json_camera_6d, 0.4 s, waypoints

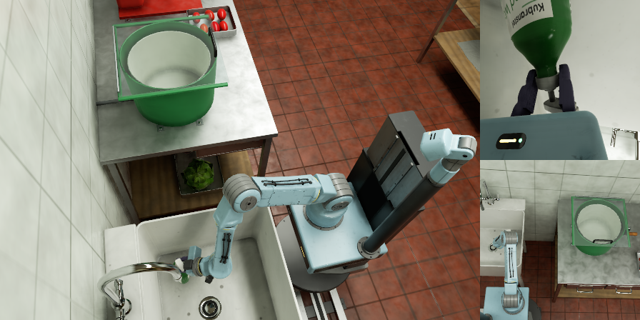R -235 415 1458, -85 23 47, -8 84 -54, 30. Base. Camera 2151, 5 -53 -85
{"arm": {"position": [-0.235, 0.415, 1.458], "rotation": [0.518, 0.496, 0.697, -0.077, 0.838, -0.540], "gripper": 0.030}, "base": [0.000, 0.000, 0.000]}

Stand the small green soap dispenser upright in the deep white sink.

{"arm": {"position": [-0.235, 0.424, 1.472], "rotation": [0.519, 0.494, 0.698, -0.077, 0.840, -0.537], "gripper": 0.000}, "base": [0.000, 0.000, 0.000]}
